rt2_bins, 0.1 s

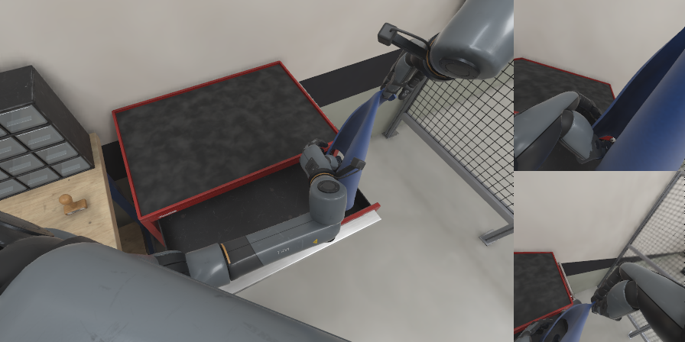R 588 -77 1312, 10 18 -98, 99 -15 7, 0, tips 15 40 124, 24 51 125, 6 51 126, -13 48 121. L 590 -16 1069, 72 -38 -58, -47 -88 0, 34, tips 17 -22 124, 26 -72 125, 6 -72 125, -15 -73 121. Camera 115 23 1663, 50 18 -84, 34 -94 0

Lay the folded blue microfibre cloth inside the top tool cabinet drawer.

0 128 128 128 128 128 128 255 128 128 128 128 128 128 128 128 128 128 128 128 128 128 128 128 128 128 166 128 128 128 128 128 128 128 128 128 128 128 128
